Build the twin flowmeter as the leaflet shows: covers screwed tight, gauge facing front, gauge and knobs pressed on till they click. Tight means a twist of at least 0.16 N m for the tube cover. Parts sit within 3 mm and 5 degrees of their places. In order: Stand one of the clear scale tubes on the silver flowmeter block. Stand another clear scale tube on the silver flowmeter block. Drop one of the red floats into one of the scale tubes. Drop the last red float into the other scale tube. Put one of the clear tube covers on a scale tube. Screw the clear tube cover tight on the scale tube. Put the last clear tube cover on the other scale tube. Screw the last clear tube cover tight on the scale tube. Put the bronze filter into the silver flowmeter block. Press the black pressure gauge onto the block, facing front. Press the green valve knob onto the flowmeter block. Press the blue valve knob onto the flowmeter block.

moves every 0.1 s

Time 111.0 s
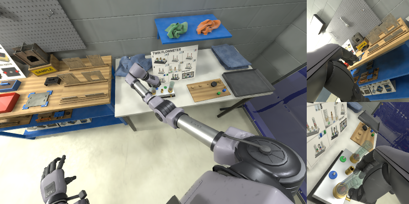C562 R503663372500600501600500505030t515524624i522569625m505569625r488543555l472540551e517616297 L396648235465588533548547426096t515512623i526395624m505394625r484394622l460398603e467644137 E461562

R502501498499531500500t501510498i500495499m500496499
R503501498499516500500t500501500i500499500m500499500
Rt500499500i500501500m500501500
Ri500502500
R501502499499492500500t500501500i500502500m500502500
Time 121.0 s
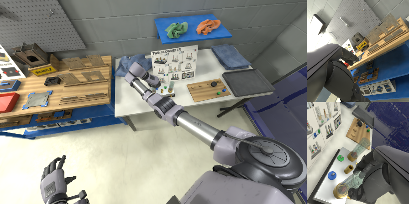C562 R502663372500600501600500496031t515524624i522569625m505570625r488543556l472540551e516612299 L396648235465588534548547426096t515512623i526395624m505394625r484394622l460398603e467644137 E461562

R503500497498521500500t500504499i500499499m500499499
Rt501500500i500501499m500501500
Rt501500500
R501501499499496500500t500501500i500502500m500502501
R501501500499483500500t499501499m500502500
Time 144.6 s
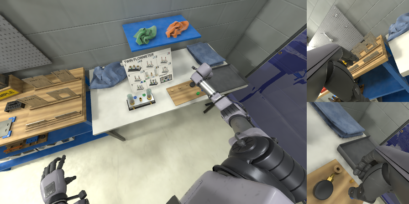C562 R607670393504600503577495563027t515526625i522568625m505568626r489540566l473538560e605622295 L396648235465588533549547426096t515512623i526395624m505394625r484394622l460398603e466644137 E461562

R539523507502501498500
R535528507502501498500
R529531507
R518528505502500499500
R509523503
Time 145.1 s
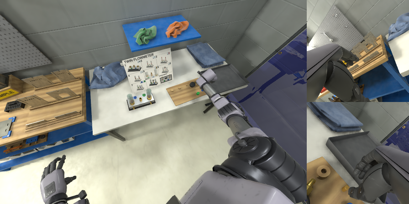C562 R623684396506600505578492562027t515526625i522568625m505568626r489540566l473538560e602623296 L396648235465588533549547426096t515512623i526395624m505394625r484394622l460398603e466644137 E461562

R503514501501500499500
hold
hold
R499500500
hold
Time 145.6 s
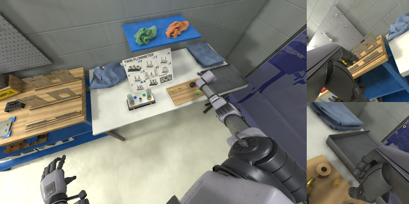C562 R623687396507600506578491562027t515526625i522568625m505568626r489540566l473538560e599624297 L396648235465588533549547426096t515512623i526395624m505394625r484394622l460398603e466644137 E461562

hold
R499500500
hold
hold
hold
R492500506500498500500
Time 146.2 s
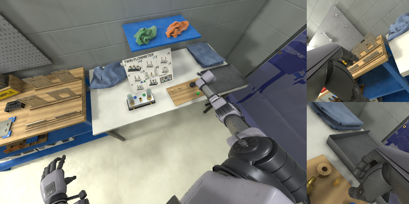C562 R622687396507600506578491562027t515526625i522568625m505568626r489540566l473538560e599624297 L396648235465588533549547426096t515512623i526395624m505394625r484394622l460398603e466644137 E461562

R484500512500496500500
R484502512500495500500
R490505508
R496505503500498500500
R499501501
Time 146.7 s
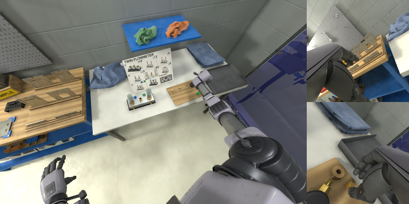C562 R616688401506600506574491567027t515526625i522568625m505568626r489540566l473538560e592625301 L396648235465588533549547426096t515512623i526395624m505394625r484394622l460398603e467644137 E461562

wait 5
R501500500
hold
hold
hold
R501507501
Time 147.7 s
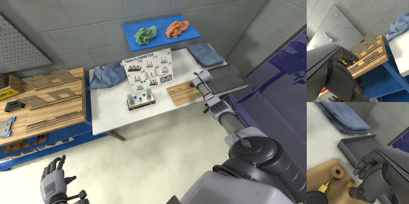C562 R617688401506600506574491567027t515526625i522568625m505568626r489540566l473538560e592625301 L396648235465588533549547426096t515512623i526395624m505394625r484394622l460398603e466644137 E461562

R501513501t500503500i500499500m500498500
R500515501t500506500i500495500m500494500
R499513501t500506500
R499507501t500505500i500495500m500494500
R500502500500500499500t500505500i500495500m500494500
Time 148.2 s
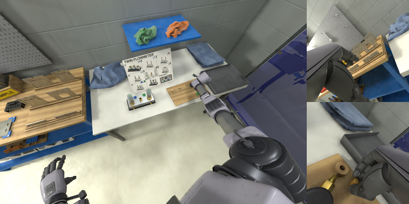C562 R617694401506600506574491567016t515532625i522563625m505562626r489540566l473538560e586624304 L396648235465588533549547426096t515512623i526395624m505394625r484394622l460398603e467644137 E461562

Rt500505500i500495500m500494500
Rt500505500i500495500m500494500
Rt500506500i500495500m500494500
Rt500501499i500499499m500496499
R500495500t501506498i500497499r500500499l500500499
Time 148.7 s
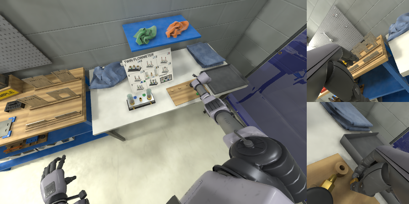C562 R617694401507600506574491567005t515536625i521559626m505554626r489540566l473538560e586624304 L396648235465588533549547426096t515512623i526395624m505394625r484394622l460398603e466644137 E461562

R499489499t501510496i500495498m500497497r500500497l500500497
R499486499t501511496
R500486500t500508498m500499499r500500497
R500491501r500500497l500500498
Rt501507498r500500497l500500498
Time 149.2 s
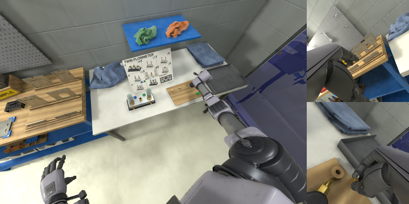C562 R617688401507600506574491567003t515538624i522559626m505553624r489540562l473538557e591625301 L396648235465588533549547426096t515512623i526395624m505394625r484394622l460398603e466644137 E461562

R500499500i499494498r500500497l500500498
Rt501508497i499493497m500498499r500500497l500500498
Rl500501498
R499499500t501509497r500501497l500501498
R491491497500496500500i499492498l500501498
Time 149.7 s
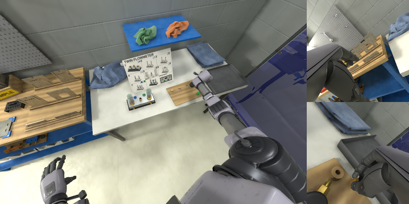C562 R617688401507600506574491567002t515538624i522559625m505553624r488540558l473538553e591625301 L396648235465588533549547426096t515512623i526395624m505394625r484394622l460398603e466644137 E461562

R480483493500491500500l500501498
R468480487500486501500t502510497r500501499
R458480484500483501500l500501499
R453481483500481501500i499491497r500502499l500501499
R453482484499481501500t501510497
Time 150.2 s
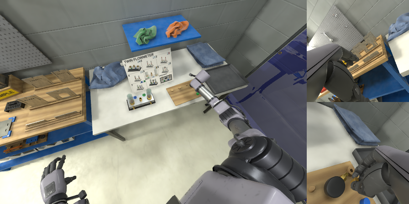C562 R598678395505600508554490584002t515539624i521559626m505553624r488542556l472540551e605626290 L396648235465588533549547426096t515512623i526395624m505394625r484394622l460398603e466644137 E461562

R452481485499482501500
R452482485500482501500
R451482484499481501500
R454482484499481501500
R454480485500482501500
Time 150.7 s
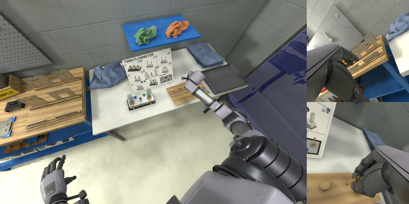C562 R572667386502600509522491597002t515539624i521559626m505553624r488543556l472540551e607628286 L396648235465588533549547426096t515512623i526395624m505394625r484394622l460398603e467644137 E461562

R452481483499482501500
R450482483499481501500
R450482484500481501500
R450485484500482501500
R450489483499482501500
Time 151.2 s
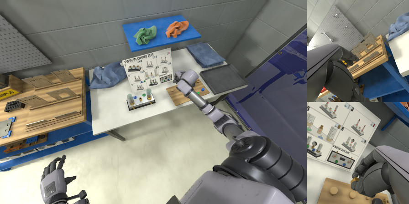C562 R545658377498600509488491599002t515539624i521559626m505553624r488543556l472540551e596635285 L396648235465588533549547426096t515512623i526395624m505394625r484394622l460398603e467644138 E461562

R450492482499482501500
R451494482499482501500
R450495482500482501500
R450495482500482501500t502510496m500499500
R451495483499482500500
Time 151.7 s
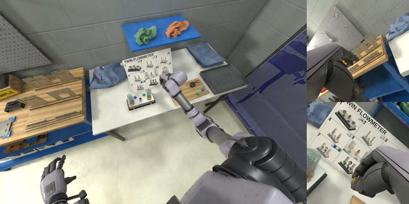C562 R518654367494600507455491589002t515539624i521559626m505553624r488543556l472540551e573643282 L396648235465588533549547426096t515512623i526395624m505394625r484394622l460398603e467644138 E461562

R451495484499482500500
R449494484499482501500
R449494484499482501500
R449495484500482501500
R452498484500482501500
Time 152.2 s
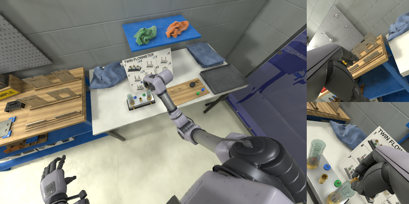C562 R490651358492600503428492568002t515539624i521559626m505553625r488543556l472540551e547643279 L396648235465588533549547426096t515512623i526395624m505394625r484394622l460398603e467644138 E461562

R460511486499483500500
R471525491499485500500
R485539495500485501500
R496545498500485501500t502510497i499490496
R502541500500488500500
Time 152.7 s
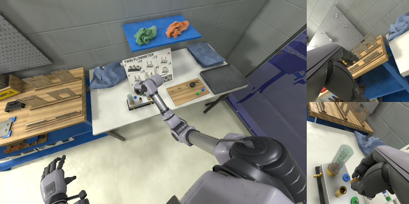C562 R476667354491600500410492543002t515539624i521559626m505552625r488543556l472540551e540642278 L396648235465588533549547426096t515512623i526395624m505394625r484394622l460398603e466644137 E461562

R503529501500494501500
R502515501500498501500
Rm500500501
hold
R500500501
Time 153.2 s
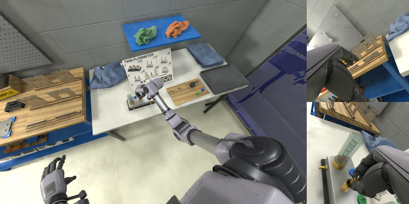C562 R476674354491600499408492538002t515539624i521558625m505552625r488543556l472540551e543643278 L396648235465588533549547426096t515512623i526395624m505394625r484394622l460398603e466644137 E461562

hold
R500500500
R499500498502500499500
R498500496504499498500
R499501496503499498500
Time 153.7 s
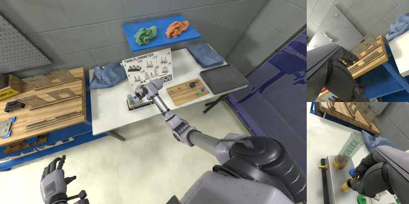C562 R476675353492600502407492537002t515539624i521558625m505552625r488543556l472540551e542643277 L396648235465588533549547426096t515512623i526395624m505394625r484394622l460398603e466644137 E461562

R500502498502500498500
R500503499
R499505499
R500506499
R500506500
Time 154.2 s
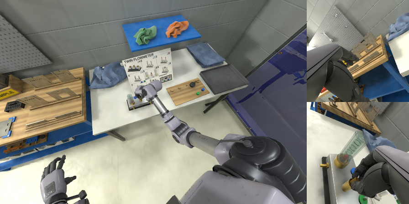C562 R476676353494600504407493537002t515539624i521558625m505552625r488543556l472540551e541644275 L396648235465588533549547426096t515512623i526395624m505394625r484394622l460398603e466644137 E461562

R500505499
hold
hold
Rt501505499i500495499
R500503499t500499500i500499500
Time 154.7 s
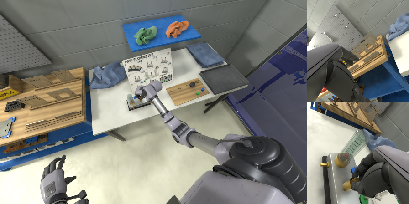C562 R476677353494600504407493537002t515538624i521558625m505552625r488543556l472540551e541644275 L396648235465588533549547426096t515512623i526395624m505394625r484394622l460398603e466644137 E461562

Ri500501500
Rm500502500
Rt500499500i500501500
Ri500501500m500503501
Rt500494500i500505500m500507501
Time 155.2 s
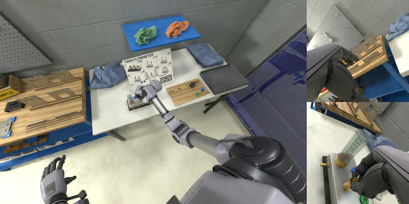C562 R476677353494600504407493537005t515537624i522561626m505552624r488543556l472540551e541644275 L396648235465588533549547426096t515512623i526395624m505394625r484394622l460398603e466644137 E461562

Rt500489500i501509499m500516501r500498504l500499504
R501502499t500485500i501510499m500519500r500499505l501497505
Rt500490500i501505500m500519500r500499505l501498506
Rt500497500i500501500m500508500r500499506l500499505
Rt500502501i500498501m500499501
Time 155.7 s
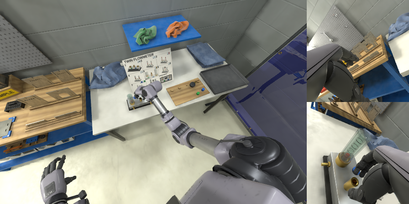C562 R476678352494600504407493537034t515523624i523570625m505574624r488542562l473538557e541644275 L396648235465588533549547426096t515512623i526395624m505394625r484394622l460398603e466644137 E461562

Rt500502500i500498500m500495501r500499504l500500502
Rt500502500r500499502l500500501
Rm500497500
hold
hold
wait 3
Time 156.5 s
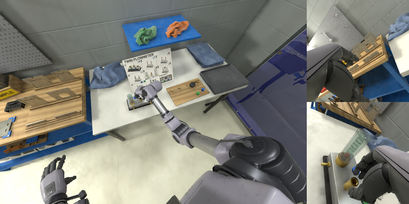C562 R476678352494600504407493537027t515526624i522568625m505568625r489540566l473538559e541644275 L396648235465588533549547426096t515512623i526395624m505394625r484394622l460398603e466644137 E461562

R499490500501500500500t500496500i500504500m500504500
R499478500502501500500t500492500i501507500m500508500
R500464500503501500500t500489500i501510500m500511500
R502455500505502499500t500489500i501511500m500511500
R506452503506502499500t500490500i501510500m500510500
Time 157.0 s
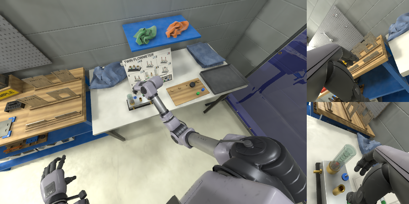C562 R477661353495599511408491539051t515514624i523580625m505580625r489540566l473538559e539643275 L396648235465588533549547426096t515512623i526395624m505394625r484394622l460398603e466644137 E461562

R510455506505502499500
R517463511505502498500
R523475515505502498500
R530492520505502499500
R535508522505503499500
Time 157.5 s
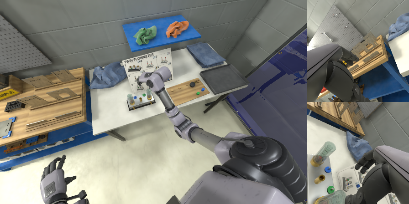C562 R489648361498598520410489541061t515509624i524585625m505585625r489540566l473538559e545642282 L396648235465588534549547426096t515512623i526395624m505394625r484394622l460398603e466644137 E461562

R537520522505503499500
R536527521506502499500
R534530520506502499500
R532532519506503498500
R530533519506503498500
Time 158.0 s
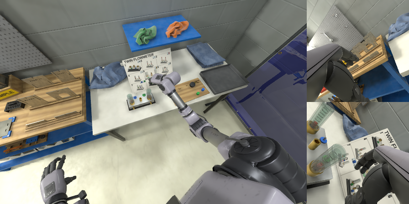C562 R508663373502595531411487544061t515509624i524585625m505585625r489540566l473538559e567643283 L396648235466588534549547426096t515512623i526395624m505394625r484394622l460398603e466644137 E461562

R527533517506502499500
R523528514505502499500
R518521510504502499500
R509511505
hold
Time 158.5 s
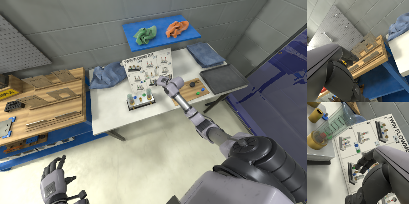C562 R518674379504593537412485546061t515509624i524585625m505585625r489540566l473538559e576643281 L396648235465588533549547426096t515512623i526395624m505394625r484394622l460398603e466644137 E461562

hold
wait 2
B500500499
B503499490
B507496473
B511493456
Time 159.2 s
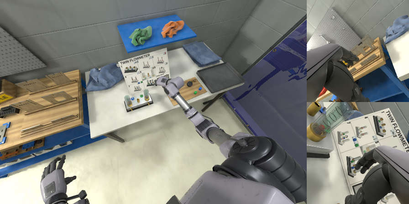C562 R518674378504593537412485546061t515509624i524585625m505585625r489540566l473538559e574643281 L396648235465588533548547426096t515512623i526395624m505394625r484394622l460398603e468644136 E461562

B514491444
B516491440
B515491443
B512493454
B508495468
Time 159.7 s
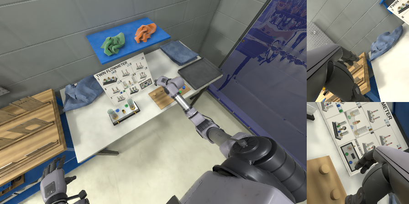C562 R518674379504593537412485546061t515509624i524585625m505585625r489540566l473538559e575643281 L396648235465588533549547426096t515512623i526395624m505394625r484394622l460398603e467644136 E461562

B503498486
hold
hold
hold
hold
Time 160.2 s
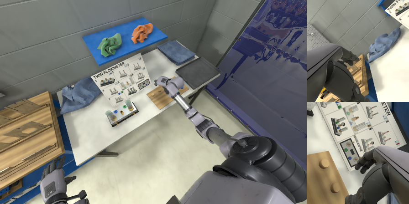C562 R518674379504593537412485546061t515509624i524585625m505585625r489540566l473538559e576643281 L396648235465588533549547426096t515512623i526395624m505394625r484394622l460398603e466644137 E461562

hold
hold
R508501505503501499500
R517501511506502498500
R527502517508504498500
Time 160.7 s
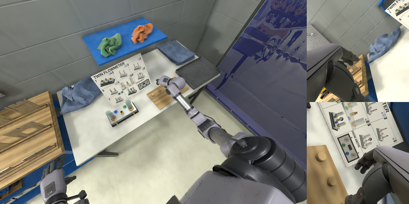C562 R523674382506591542413484547061t515509624i524585625m505585625r489540566l473538559e578643281 L396648235465588533549547426096t515512623i526395624m505394625r484394622l460398603e466644137 E461562

R534503521510505497500
R537506523511505496500
R536508523512505496500
R533514520512505496500
R528518517511504497500
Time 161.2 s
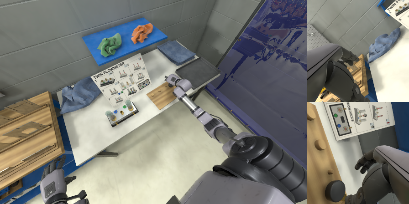C562 R542679394517580558417480551061t515509624i524585625m505585625r489540566l473538559e587641281 L396648235465588533549547426096t515512623i526395624m505394625r484394622l460398603e466644137 E461562

R517520510508503498500
R508520505505502498500
R502513501
R500504500501501499500
hold
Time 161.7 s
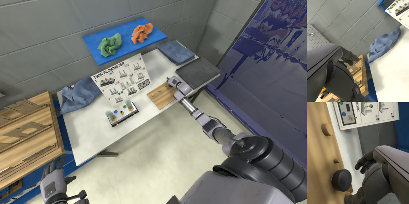C562 R546685397520575563418479552061t515509624i524585625m505585625r489540566l473538559e585642280 L396648235465588533549547426096t515512623i526395624m505394625r484394622l460398603e466644137 E461562

hold
R499509501500499501500
R498517502
R497519502
R496517501
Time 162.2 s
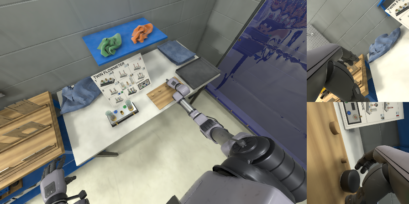C562 R545692397519575563417478552061t515509624i524585625m505585625r489540566l473538559e581642281 L396648235465588533549547426096t515512623i526395624m505394625r484394622l460398603e467644137 E461562

R498510501
hold
hold
Rt500503500i500498500m500498500
Rt500507500i499495500m500495500
hold
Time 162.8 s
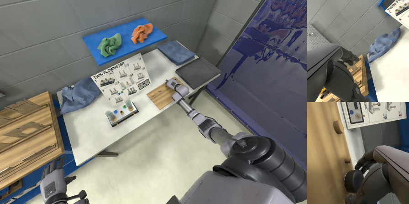C562 R544693398519575563417478552056t515512624i524583625m505583625r489540566l473538559e579643281 L396648235465588533549547426096t515512623i526395624m505394625r484394622l460398603e466644137 E461562

Rt500505500i499495500m500495500
Rt500504500i500495500m500495500
Ri500495500m500495500
Rt500499500i500501500m500495500
Rt500505500i500498500m500498500
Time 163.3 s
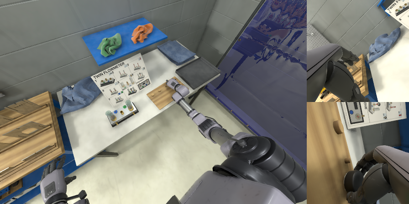C562 R544693398519575563417478552046t515516625i523577625m505577626r489540566l473538559e579643281 L396648235465588533549547426096t515512623i526395624m505394625r484394622l460398603e466644137 E461562

Rt501515497i500494499m500495498r500500498l500500498
Rt502525494i499488498m500490496r500500497
Rt502526494i499488498m500488496l500500497
R500500500t502525494i499486498m500486497r500500497
Rr500500497l500500498
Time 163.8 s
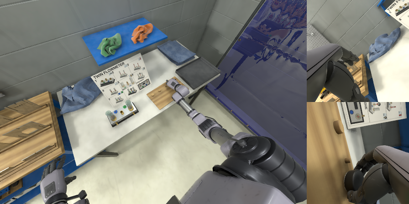C562 R545693398519575563417478552043t515518624i523577625m505576625r489540562l473538556e579643281 L396648235465588533549547426096t515512623i526395624m505394625r484394622l460398603e466644137 E461562

Rl500500498
Rm500487496r500500497l500500498
R500499500
R499492500500501500500t502526494r500501497l500501498
R499483500499502501500
R499479500495506503500
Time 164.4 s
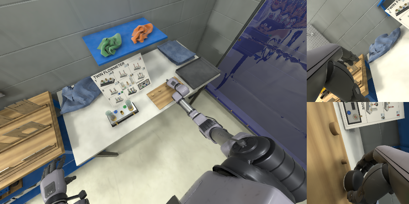C562 R544690397520576562418478553043t515518624i523576625m505576625r488541557l473539553e581642281 L396648235465588533549547426096t515512623i526395624m505394625r484394622l460398603e466644137 E461562

R498478500492511505500r500501499l500501498
R497478500491514506500
R497478499491514506500
R497478498491514507500r500501499l500501499
R497478499491515508500
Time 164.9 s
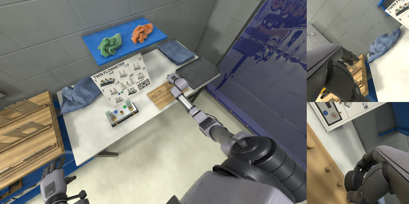C562 R543679396523587543436480574043t515518624i523576625m505576625r488542556l472540551e580641284 L396648235465588533549547426096t515512623i526395624m505394625r484394622l460398603e466644137 E461562

R497477500492515509500
R498478499493514509500
R498479498493514509500
R498479498493514509500
R498478498494514510500
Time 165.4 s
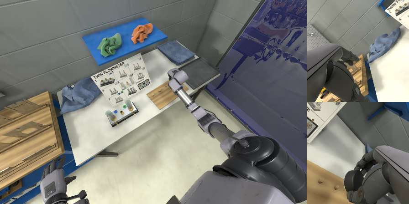C562 R542667395516596525463483591043t514518624i523576625m505576625r488543556l472540550e578639289 L396648235465588533549547426096t515512623i526395624m505394625r484394622l460398603e466644137 E461562

R498477498495515511500
R499479498496514510500
R499479498496514510500
R498479497497514511500
R498479497498515512500t504526493
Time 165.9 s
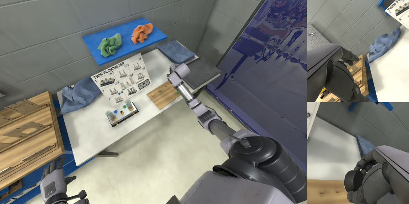C562 R540655393501599515493485599043t514518624i523576625m505576625r488543556l472540550e578636292 L396648235465588533549547426096t515512623i526395624m505394625r484394622l460398603e466644137 E461562

R499479497498515512500
R499480497499513511500
R499483497500511509500
R499489497500509507500
R499493499
